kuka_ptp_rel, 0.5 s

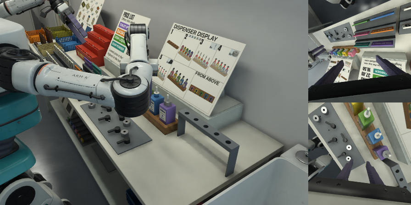R joints 75 68 -64 113 -91 103 8, 406 -336 968, 0 0 -100, 58 -82 0, 51. L joints 92 55 -74 91 -67 75 -164, 540 174 1090, 21 -60 -77, 41 77 -48, 128. Torso joints 363. Base. Camera -178 -895 1445, 66 55 -51, 64 -77 0

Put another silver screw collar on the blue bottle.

R: PTP_REL {A1 -5.12, A2 2.96, A3 -1.71, A4 9.74, A5 -2.14, A6 -5.38, A7 -12.63}
R: GRIP(47.2)
L: PTP_REL {A1 -0.01, A2 -0.02, A3 -0.01, A4 -0.05, A5 0.00, A6 0.00, A7 -0.02}
